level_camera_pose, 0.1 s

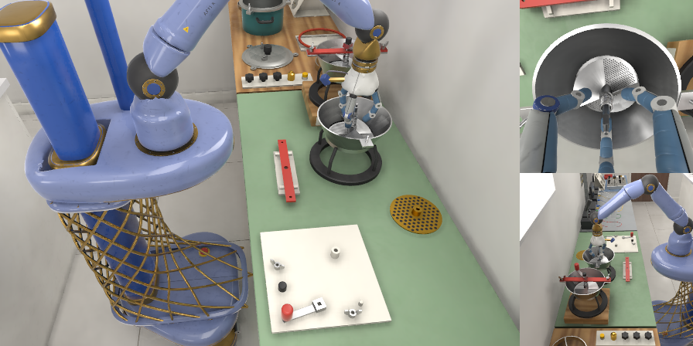R 252 593 821, 1 100 0, 53 -1 85, 51, tips 0 -33 146, 29 17 147, -29 17 146. Base. Camera 755, 0 70 71, 100 1 0
R563648455501600500553499585051t500500500i500500500m500500500 B500500500

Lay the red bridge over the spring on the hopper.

R563642455
